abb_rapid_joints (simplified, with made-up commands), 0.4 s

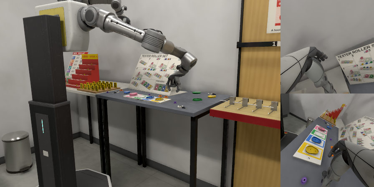R joints -3 68 -7 87 106 -71 -75, 417 -570 917, -8 4 -100, 41 91 0, 33, tips 14 17 124, 16 85 125, 7 47 80, -11 43 71. L joints 114 37 -89 78 -95 72 -112, 673 -41 1348, 0 0 -100, -100 0 0, 104, tips 9 10 133, 25 -112 135, 7 -113 135, -11 -113 131. Torso joints 893. Base. Camera -953 -1141 1196, 84 51 -19, 51 -86 -3
T_ROB_R: MoveAbsJ [-3.1,68.4,-7.4,87.0,106.4,-71.1,-75.5], v10, fine, tool0;
T_ROB_R: g_MoveTo 33.0;
T_ROB_R: Set_thumb [13.9,16.6,124.2];
T_ROB_R: Set_index [16.1,84.9,125.1];
T_ROB_R: Set_middle [7.0,46.7,79.9];
T_ROB_R: Set_ring [-10.7,43.4,70.9];
T_ROB_L: MoveAbsJ [114.4,37.0,-89.3,78.0,-94.7,71.8,-112.1], v10, fine, tool0;
T_ROB_L: g_MoveTo 103.7;
T_ROB_L: Set_thumb [8.8,9.9,133.1];
T_ROB_L: Set_index [24.9,-112.5,134.8];
T_ROB_L: Set_middle [6.5,-112.5,135.3];
T_ROB_L: Set_ring [-11.4,-113.3,131.3];
Set_torso [892.6];
Set_base [0.0,0.0,0.0];

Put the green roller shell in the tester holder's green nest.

T_ROB_R: MoveAbsJ [6.1,65.3,-6.1,66.6,103.6,-68.3,-73.9], v300, fine, tool0;
T_ROB_R: g_MoveTo 33.2;
T_ROB_R: Set_thumb [13.3,16.2,124.3];
T_ROB_R: Set_index [16.3,85.3,125.7];
T_ROB_R: Set_middle [7.0,46.7,80.1];
T_ROB_R: Set_ring [-10.7,43.4,71.0];
T_ROB_L: MoveAbsJ [114.4,37.1,-89.3,78.1,-94.7,71.8,-112.1], v10, fine, tool0;
